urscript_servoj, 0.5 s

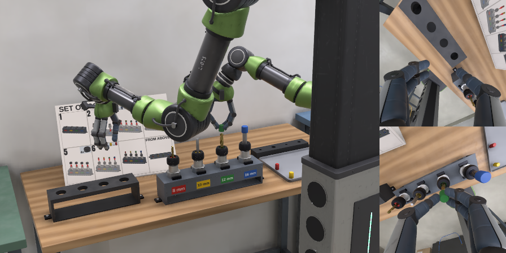R joints -22 4 107 25 -79 141, 485 -9 1054, 0 0 -100, -46 -89 0, 8, tips 0 -13 145, 12 12 146, -12 13 147. L joints 25 16 91 40 -96 110, 561 367 1057, 0 0 -100, 59 -80 1, 51, tips 0 35 146, 12 -33 146, -12 -33 147. Torso joints 821. Base. Camera -957 954 1690, 81 -47 -35, -51 -86 -3
servoj([-0.3800, 0.0729, 1.8616, 0.4428, -1.3864, 2.4643]) # right
rq_move(238) # right
set_thumb([0.000, -0.013, 0.145]) # right
set_index([0.012, 0.012, 0.146]) # right
set_middle([-0.012, 0.013, 0.147]) # right
servoj([0.4371, 0.2876, 1.5896, 0.6923, -1.6768, 1.9158]) # left
rq_move(152) # left
set_thumb([0.000, 0.035, 0.146]) # left
set_index([0.012, -0.033, 0.146]) # left
set_middle([-0.012, -0.033, 0.147]) # left
set_torso([0.821])
set_base([0.000, 0.000, 0.0000])

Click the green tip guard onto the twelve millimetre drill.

servoj([-0.3776, 0.0658, 1.8335, 0.4471, -1.3556, 2.4464]) # right
rq_move(255) # right
set_thumb([0.000, -0.005, 0.142]) # right
set_index([0.012, 0.005, 0.144]) # right
set_middle([-0.012, 0.005, 0.144]) # right
rq_move(150) # left
set_index([0.012, -0.034, 0.146]) # left
set_middle([-0.012, -0.034, 0.147]) # left
set_base([0.000, 0.000, -0.0001])
